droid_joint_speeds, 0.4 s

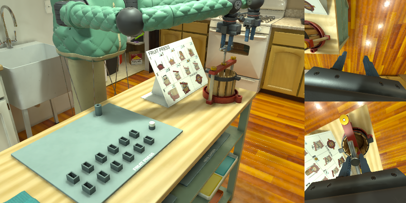R joints 92 10 -84 74 -90 96 -19, 872 133 272, 0 0 -100, 99 -11 0, 25. L joints 93 54 -87 85 91 -96 -157, 875 445 263, 0 0 -100, 14 99 0, 50. Torso joints 698. Base. Camera 1396 -1097 615, -57 69 -45, 77 63 0

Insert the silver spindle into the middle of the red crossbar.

[-0.02, 0.01, -0.01, 0.01, -0.01, -0.02, 0.00, 1.00, 0.00, 0.00, 0.00, 0.00, 0.00, 0.00, 0.00, 0.54, 0.000, 0.000, 0.000, 0.000]
